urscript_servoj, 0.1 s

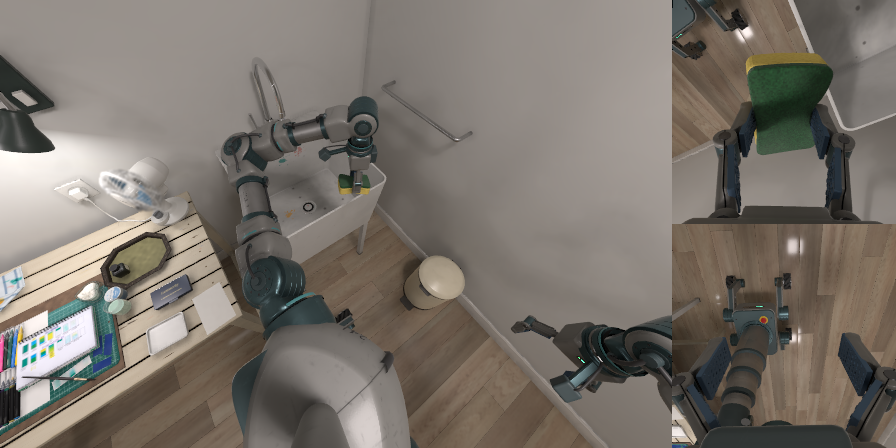R joints 115 47 -89 115 -70 98 -111, 415 -180 1062, 0 0 -100, 0 -100 0, 96. L joints 118 78 -91 115 103 -108 8, 382 401 1059, 0 2 -100, 51 86 1, 51. Torso joints 308. Base. Head 55 60. Camera 71 57 1595, 28 41 -87, 82 -57 0
servoj([2.0111, 0.8253, -1.5617, 2.0095, -1.2261, 1.7123, -1.9311]) # right
rq_move(0) # right
servoj([2.0598, 1.3644, -1.5889, 2.0079, 1.8050, -1.8916, 0.1464]) # left
rq_move(120) # left
set_torso([0.308])
set_base([0.000, 0.000, 0.0000])
set_head([0.9610, 1.0456])

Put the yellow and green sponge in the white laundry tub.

servoj([2.0490, 1.4983, -1.5690, 2.0134, 1.7637, -1.9366, 0.0157]) # left
rq_move(124) # left
set_base([0.000, 0.000, 0.0001])
